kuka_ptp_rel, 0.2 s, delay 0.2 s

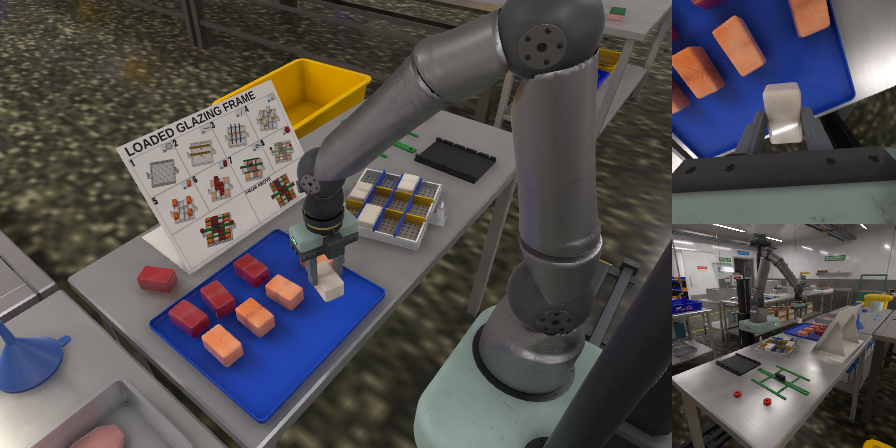R joints -28 10 -14 130 4 41 33, 389 100 118, 0 1 -100, -36 -93 0, 41. Torso joints 521. Base. Camera -8 547 749, 48 -58 -65, -78 -63 -1

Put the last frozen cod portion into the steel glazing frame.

PTP_REL {A1 4.31, A2 0.15, A3 -3.15, A4 0.15, A5 0.97, A6 0.00, A7 -1.02}
GRIP(38.3)
